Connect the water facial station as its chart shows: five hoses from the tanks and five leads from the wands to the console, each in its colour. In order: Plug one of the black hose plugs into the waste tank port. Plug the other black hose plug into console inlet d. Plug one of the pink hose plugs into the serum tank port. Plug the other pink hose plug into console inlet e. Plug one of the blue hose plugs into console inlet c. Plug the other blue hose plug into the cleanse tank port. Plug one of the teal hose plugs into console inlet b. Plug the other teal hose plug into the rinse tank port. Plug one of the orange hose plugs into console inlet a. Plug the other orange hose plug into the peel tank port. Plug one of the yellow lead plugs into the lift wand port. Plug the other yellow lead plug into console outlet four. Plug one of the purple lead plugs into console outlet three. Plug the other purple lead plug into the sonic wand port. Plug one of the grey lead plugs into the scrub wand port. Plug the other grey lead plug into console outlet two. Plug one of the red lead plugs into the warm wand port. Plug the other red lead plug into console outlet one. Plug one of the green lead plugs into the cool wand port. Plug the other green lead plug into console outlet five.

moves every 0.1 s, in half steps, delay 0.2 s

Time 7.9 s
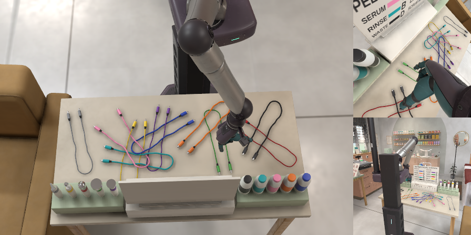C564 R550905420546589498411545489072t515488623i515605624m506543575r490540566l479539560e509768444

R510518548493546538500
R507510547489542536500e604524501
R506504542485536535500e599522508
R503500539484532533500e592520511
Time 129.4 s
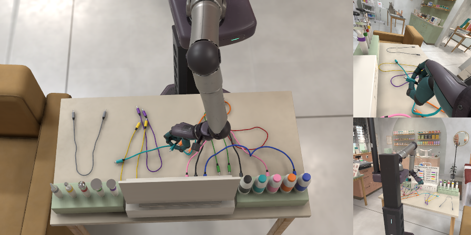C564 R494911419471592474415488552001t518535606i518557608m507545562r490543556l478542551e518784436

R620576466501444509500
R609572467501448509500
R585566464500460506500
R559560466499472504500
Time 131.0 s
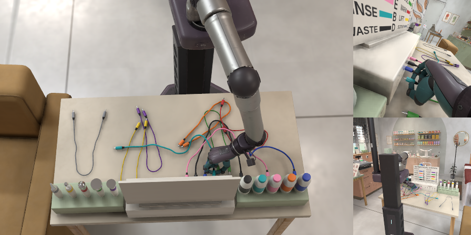C564 R530938403480590463403478499001t518535606i518557609m507545562r490543556l478542551e547815435

hold
hold
hold
hold
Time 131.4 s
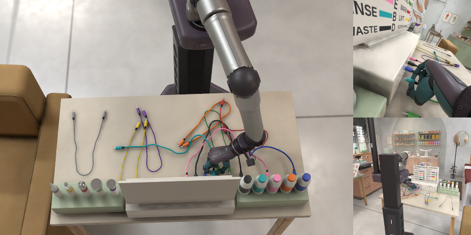C564 R530938403480590463403478499001t518535606i518557609m507545562r490543556l478542551e547815435

hold
R498492499503500499500
R497486497504500499500
R499484497504500499500
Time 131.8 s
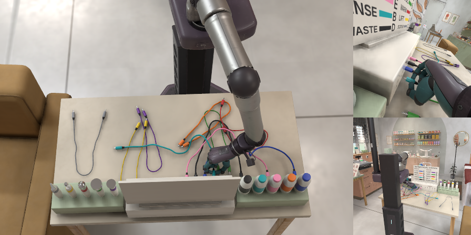C564 R529938403479590463403478499001t518535606i518557609m507545562r490543556l478542551e547815435

R499488497504500499500
R499492496
R498496493
R499498491
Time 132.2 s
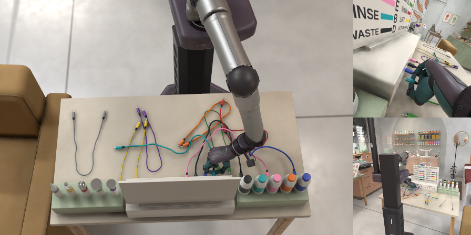C564 R529937403480591465403478499001t518535606i518557609m507545562r490543556l478542551e546812435

R499498491
R499498491
R500498489
hold
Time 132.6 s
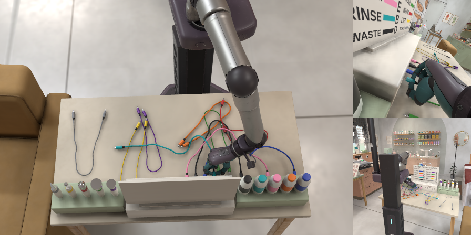C564 R529936401480592466402478499001t518535606i518557609m507545562r490543556l478542551e545812435

R499498491
hold
hold
hold
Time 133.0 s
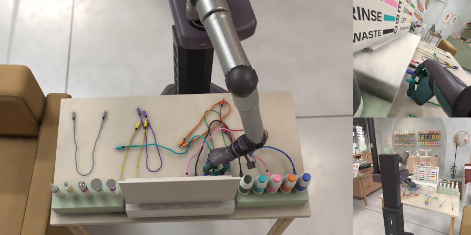C564 R529936401480592466403478499001t517535606i518557609m507545562r490543556l478542551e545813435

hold
R500498494
R501496496
hold
R498496499
R496498499
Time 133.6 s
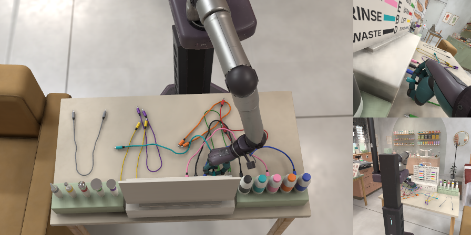C564 R529936401480592466403478499001t517535606i518557609m507545562r490543556l478542551e545813435

hold
R497502501
hold
hold
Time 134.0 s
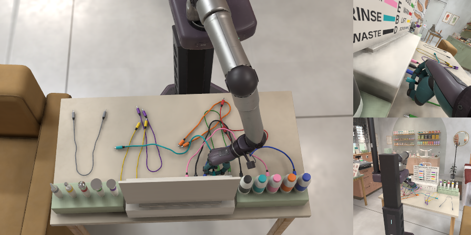C564 R529936401480592466402478499001t517535606i518557609m507545562r490543556l478542551e545812434

R501500504
R501498503
R500498500
R499498496
